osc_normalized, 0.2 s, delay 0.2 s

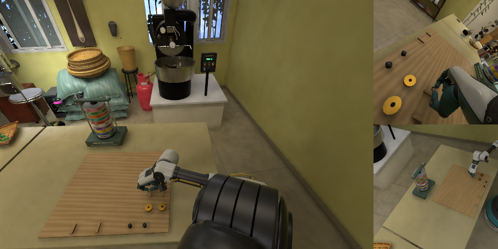R 370 -343 41, 1 0 -100, 86 50 1, 3, tips 18 34 106, 18 57 108, 7 45 63, -10 43 56, -22 42 51. Base. Head -62 38. Camera 27 -83 748, 37 -69 -62, -88 -47 0

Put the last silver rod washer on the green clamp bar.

[0.007, 0.004, -0.001, 0.000, 0.000, 0.000, 1.00, 0.000, 0.000, 0.000, 0.000, 0.000, 0.000, 0.000, 0.000, 0.000, 0.000, 0.000, 0.000, 0.000, 0.000, 0.000, 0.155, 0.058, 0.014, 0.000, 0.000]
